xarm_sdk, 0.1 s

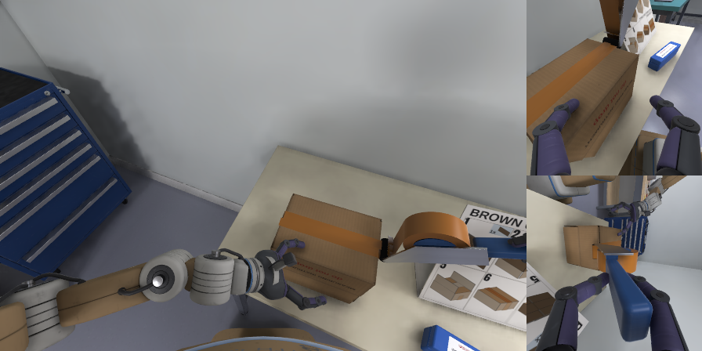R 256 -454 336, 29 86 -41, 15 38 91, 15, tips 0 -13 144, 0 18 148. L 264 -106 198, 23 -80 -56, -97 -25 -4, 106, tips 0 62 146, 0 -61 146. Base. Head 0 50. Camera 90 -3 737, 64 0 -77, 0 -100 0
right.set_servo_cartesian([256.4, -454.4, 335.6, 114.4, -1.1, 160.6])
right.set_gripper_position(101)
right.move_thumb(0.0, -13.3, 143.9)
right.move_index(0.0, 18.3, 148.0)
left.set_servo_cartesian([264.3, -105.6, 197.7, -175.8, -55.9, -79.0])
left.set_gripper_position(714)
left.move_thumb(0.0, 61.7, 146.0)
left.move_index(0.0, -60.8, 146.2)
base.move(0.0, 0.0, 0.0)
head.move(-0.1, 49.9)

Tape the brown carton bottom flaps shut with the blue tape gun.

right.set_servo_cartesian([258.5, -446.8, 328.4, 111.6, -1.1, 160.7])
right.set_gripper_position(3)
right.move_thumb(0.0, 6.0, 134.8)
right.move_index(0.0, -17.7, 128.6)
left.set_servo_cartesian([262.4, -105.1, 188.8, -179.8, -55.0, -75.9])
left.set_gripper_position(617)
left.move_thumb(0.0, 62.2, 145.6)
left.move_index(0.0, -51.3, 147.9)
